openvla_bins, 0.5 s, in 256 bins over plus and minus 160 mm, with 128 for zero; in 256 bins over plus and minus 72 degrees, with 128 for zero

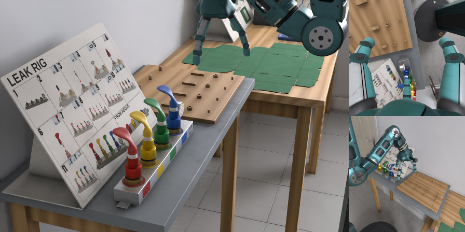R 103 -171 1344, 1 90 43, 43 39 -82, 148, tips 0 -84 153, 73 42 153, -73 42 153. Base. Camera 605, 0 -90 -43

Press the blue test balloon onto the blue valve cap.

done
